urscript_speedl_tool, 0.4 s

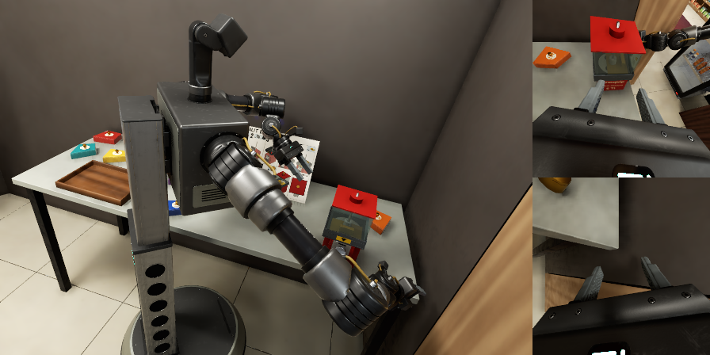R 582 798 644, 79 53 29, 54 -84 6, 68. L 210 551 951, 66 57 -49, -59 0 -81, 57. Base. Camera 841, 7 52 85, 99 -13 0

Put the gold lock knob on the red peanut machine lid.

speedl(in_tool([0.033, 0.042, 0.024, 0.27, 0.17, -0.67]), a=5) # right
rq_move(98) # right
speedl(in_tool([0.000, 0.000, 0.000, 0.00, 0.00, 0.00]), a=5) # left
rq_move(122) # left
set_base([0.000, 0.000, 0.000])
